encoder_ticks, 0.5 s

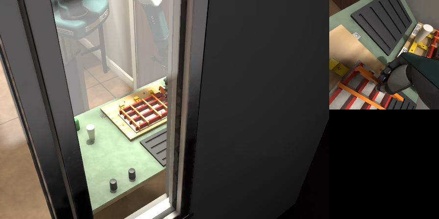R joints -4 63 100 1 -55, 548 17 58, -9 -50 -86, 56 69 -46, 3, tips 14 29 126, 21 45 118, 4 49 120. Torso joints 838. Base. Camera 1104 -1374 1257, -29 69 -66, 92 39 1
2001,2768,3190,2057,1427,3,14,29,126,21,45,118,4,49,120,838,0,0,2048

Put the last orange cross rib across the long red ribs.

2002,2797,3156,2087,1435,0,14,38,124,20,43,117,4,47,119,838,0,0,2048
